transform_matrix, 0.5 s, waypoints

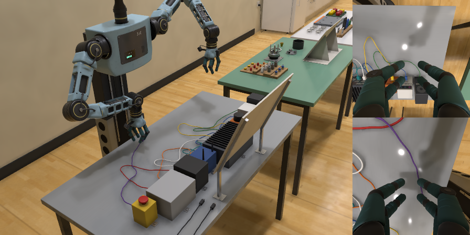R 196 -119 73, 0 0 -100, -100 -9 0, 23, tips 18 -20 131, 19 19 131, -19 20 131, -19 -19 131. L 300 419 281, 0 0 -100, -1 100 0, 25, tips 18 20 131, 19 -21 131, -19 -20 131, -19 21 131. Base. Camera 1325 -1191 1051, -55 68 -49, 79 61 -6
right matrix: 0.091 -0.996 0.001 0.196 -0.996 -0.091 -0.003 -0.119 0.003 -0.001 -1.000 0.073; gripper: 0.023; thumb: 0.018 -0.020 0.131; index: 0.019 0.019 0.131; middle: -0.019 0.020 0.131; ring: -0.019 -0.019 0.131
left matrix: -1.000 -0.005 0.002 0.300 -0.005 1.000 0.000 0.419 -0.002 0.000 -1.000 0.281; gripper: 0.025; thumb: 0.018 0.020 0.131; index: 0.019 -0.021 0.131; middle: -0.019 -0.020 0.131; ring: -0.019 0.021 0.131
base: 0.000 0.000 0.000

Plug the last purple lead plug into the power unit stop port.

right matrix: 0.347 -0.938 0.004 0.153 -0.938 -0.347 0.000 -0.062 0.001 -0.004 -1.000 0.071; index: 0.019 0.020 0.131; middle: -0.019 0.019 0.131; ring: -0.019 -0.020 0.131
left matrix: -1.000 -0.005 0.002 0.299 -0.005 1.000 -0.001 0.420 -0.002 -0.001 -1.000 0.281; index: 0.019 -0.020 0.131
